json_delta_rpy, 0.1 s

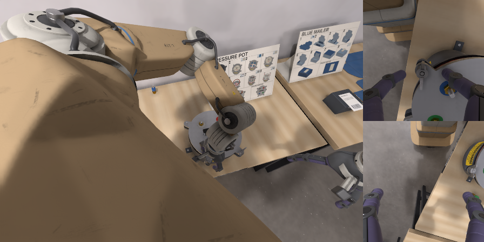R 399 -94 348, 0 0 -100, 0 100 0, 126, tips 0 -74 146, 0 74 147. L 251 142 172, 0 0 -100, 7 100 0, 58, tips 0 38 146, 0 -36 146. Base. Head 55 60. Camera 54 55 805, 28 41 -87, 82 -57 0

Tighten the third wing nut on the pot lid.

{"left": {"position": {"x": 0.4, "y": -0.2, "z": -1.5}, "rotation": {"roll": 0.1, "pitch": -0.1, "yaw": 7.8}}}
